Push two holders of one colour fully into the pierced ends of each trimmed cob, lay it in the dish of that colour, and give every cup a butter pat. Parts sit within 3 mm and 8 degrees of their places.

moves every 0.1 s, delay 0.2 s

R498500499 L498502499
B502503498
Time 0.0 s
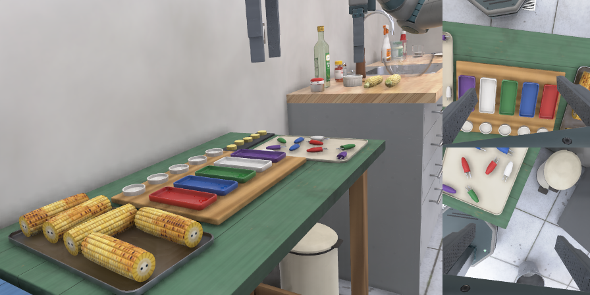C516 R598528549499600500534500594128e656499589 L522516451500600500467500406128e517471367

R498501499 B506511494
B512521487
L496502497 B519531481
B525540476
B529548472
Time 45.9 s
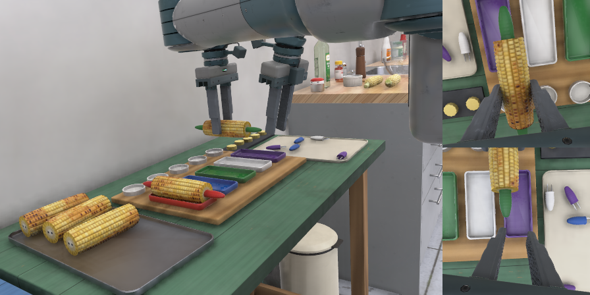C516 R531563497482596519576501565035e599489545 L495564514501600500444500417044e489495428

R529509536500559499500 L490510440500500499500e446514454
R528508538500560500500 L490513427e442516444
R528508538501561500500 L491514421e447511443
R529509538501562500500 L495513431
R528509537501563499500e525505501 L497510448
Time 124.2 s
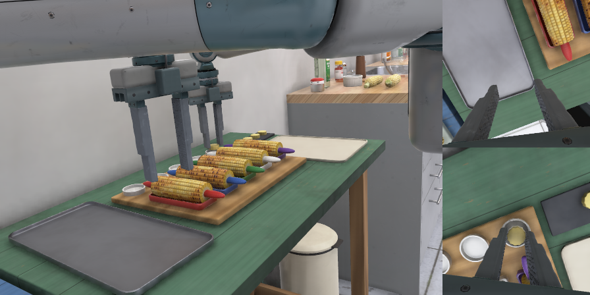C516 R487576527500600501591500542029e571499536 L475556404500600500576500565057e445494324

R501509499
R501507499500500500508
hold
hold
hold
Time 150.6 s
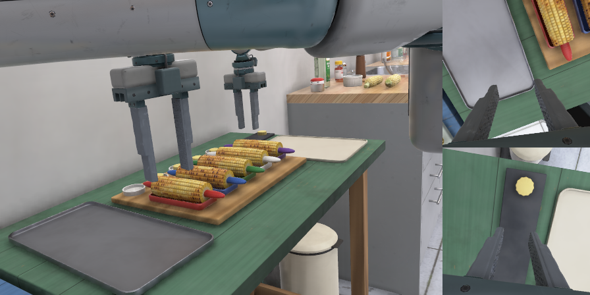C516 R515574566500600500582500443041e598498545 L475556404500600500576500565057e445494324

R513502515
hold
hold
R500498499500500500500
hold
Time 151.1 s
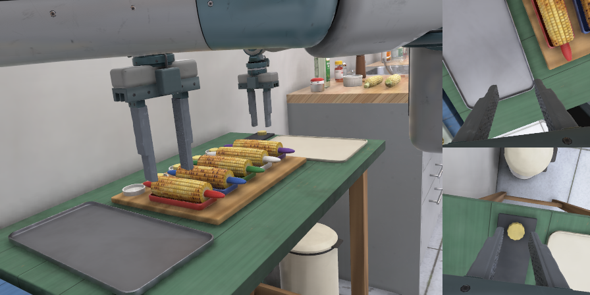C516 R526577582500600500582500443041e603500546 L475556404500600500576500565057e445494324

hold
R500505498
R501511498
R501514499
R501511500
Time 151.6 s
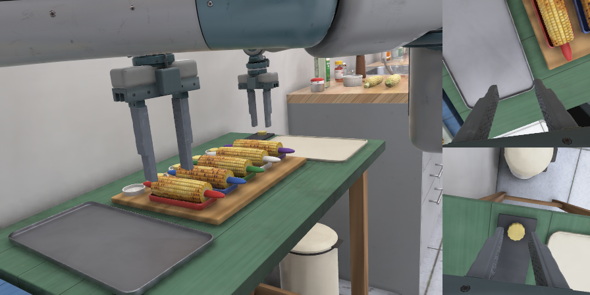C516 R526578582500600500582500443041e603500546 L475556404500600500576500565057e445494324

R501507500
R502503500
hold
R501499500500500500486
hold
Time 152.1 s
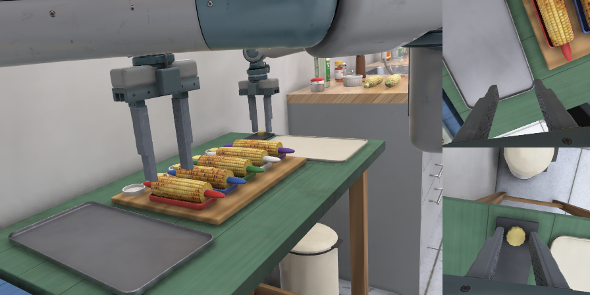C516 R527582582500600500582500443041e602502546 L475556404500600500576500565057e445494324

hold
hold
R500497498
R499492497
R496485494
R486477481
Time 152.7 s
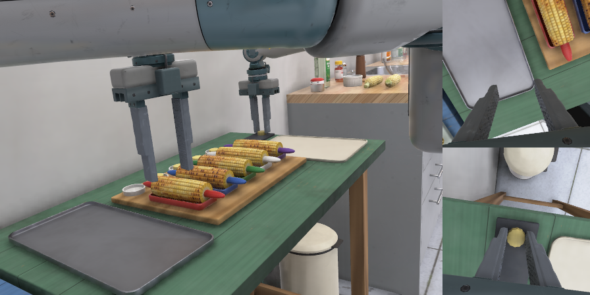C516 R527582582500600500582500443029e602502546 L475556404500600500576500565057e445494324

R474472466e487485499 Le500501502
R462477449
R456486439
R453495432
R452499431
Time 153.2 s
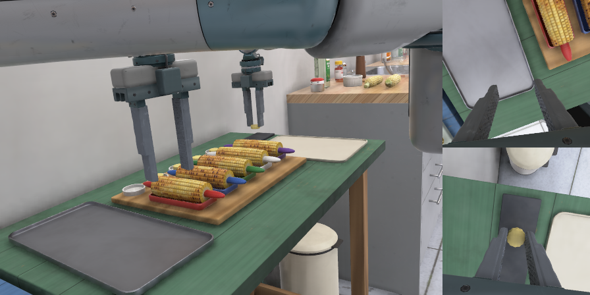C516 R519574572500600501582501443029e599498545 L475556404500600500576500565057e445494324

R452499432
R452499433
R451498432e450499484
R450497431e446497481
R450496431
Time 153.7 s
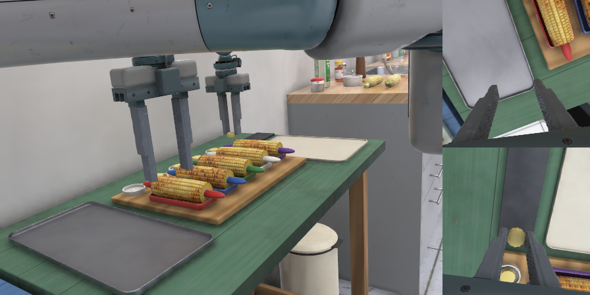C516 R499573542500600501582500443029e583497541 L474556404500600500576500565057e445494324

R451497432
R451498433
R452499433
R452501433
R452502434500500501500
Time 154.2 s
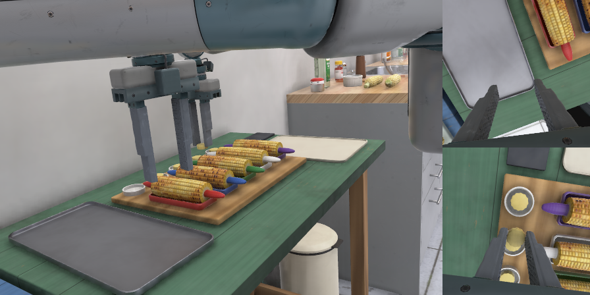C516 R479572512501600500582500443029e560496530 L474556404500600500576500565057e445493324

R451504435
R450504435
R452506436
R456507439
R467506452
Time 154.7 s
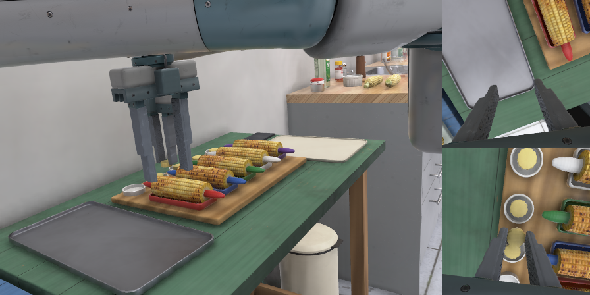C516 R458574482501600500582500443029e537498510 L474556404500600500576500565057e445493324

R478504467
R488502484
R495501493
hold
R500499499
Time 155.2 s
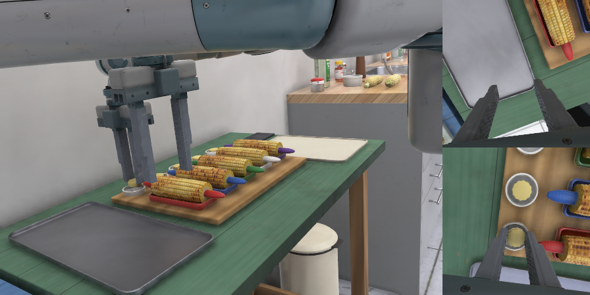C516 R444576462501600500582500443029e524501491 L474556404500600500576500565057e445493325

hold
hold
hold
R502502501
R502505501
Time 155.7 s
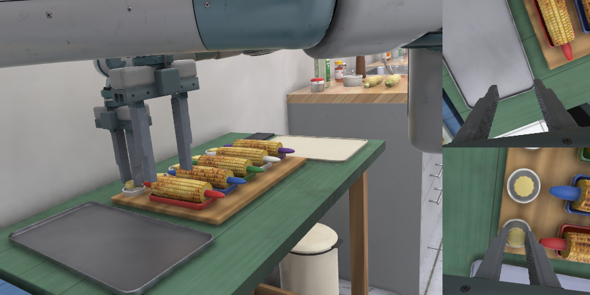C516 R444577461500600500582500443029e523501490 L474556404500600500576500565057e445493324

R502507501
R501505500500500500508
R501503500
hold
hold
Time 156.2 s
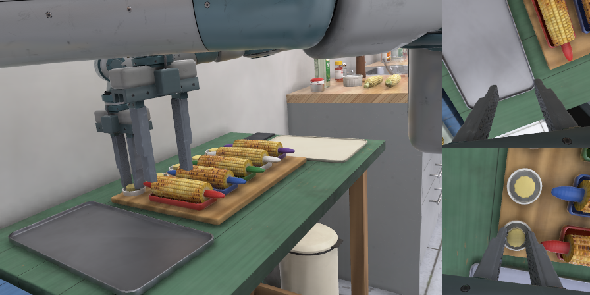C516 R444579461500600500582500443037e523502490 L474556404500600500576500565057e445493324

R502498500
R502491501
R502482501
R504469503
R506460504500500500533
R513456507
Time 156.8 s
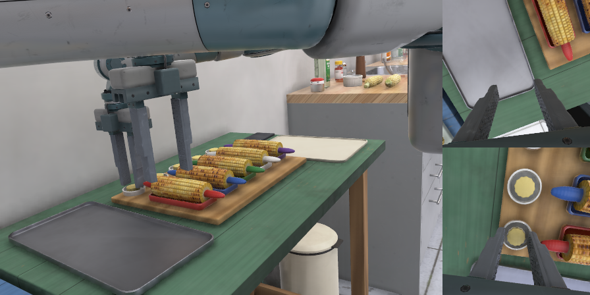C516 R444577462500600500582500443037e523501490 L474556404500600500576500565057e445493324

R519458509
R520470509
R516482507
R510493504500500500500
hold
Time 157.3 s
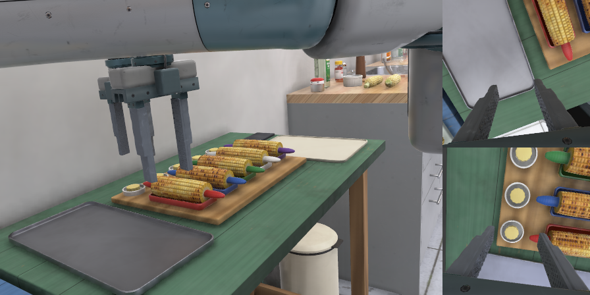C516 R448560465500600501582501443070e527492497 L474556404500600500576500565057e445493324

R502499500
hold
hold
hold
hold
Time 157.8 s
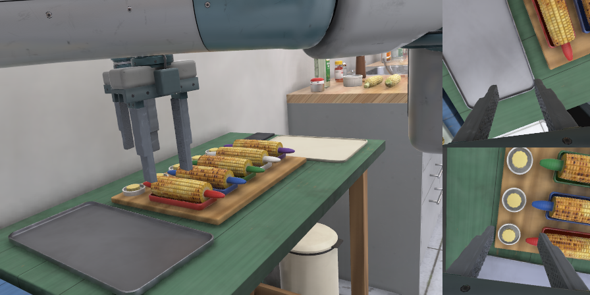C516 R450559466500600501582501443070e529491499 L474556404500600500576500565057e445493324

hold
hold
hold
hold
hold
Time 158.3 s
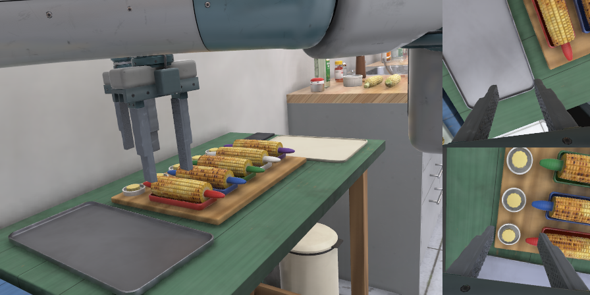C516 R450559466500600501582501443070e529491499 L474556404500600500576500565057e445493324

hold
hold
hold
hold
hold
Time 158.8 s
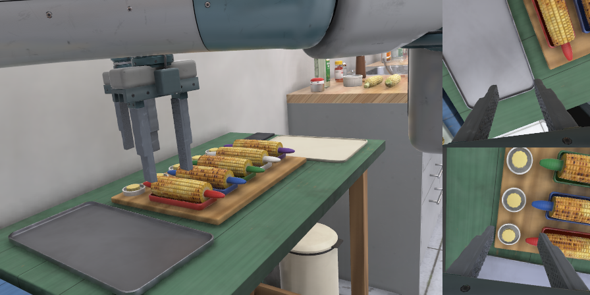C516 R450559466500600501582501443070e529491499 L474556404500600500576500565057e445493324

done
